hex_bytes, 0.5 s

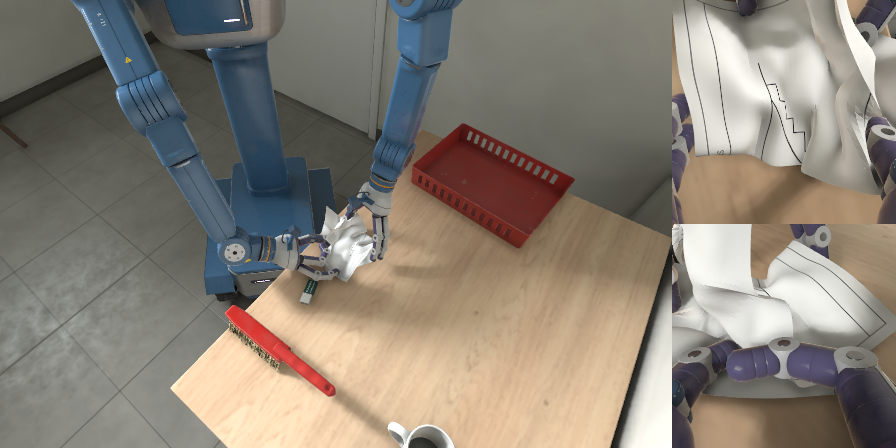R -23 782 497, 91 39 12, 18 -12 -98, 31, tips 0 -40 146, 12 -20 112, -12 37 147. L 46 766 544, -29 91 -30, -56 9 82, 117, tips 0 66 148, 12 -69 148, -12 -69 148. Camera 799, -1 80 61, 100 2 0

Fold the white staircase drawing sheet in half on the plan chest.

800800800800800800C0480080080080080080080080080086375D70F6F380780500080083F7DD8007E77F4800800800
